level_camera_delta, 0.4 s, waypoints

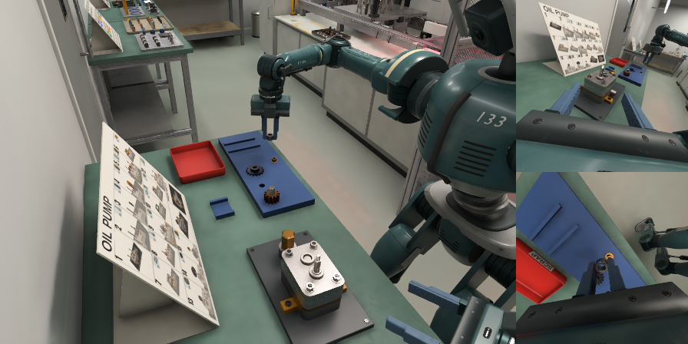R 27 527 949, -1 100 0, 100 1 -9, 21. L 222 493 333, -75 13 65, 66 1 75, 75. Base. Camera 631, -1 57 82, 100 2 0

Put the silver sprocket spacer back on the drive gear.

R517429370500450499491 L500500500 B500500500
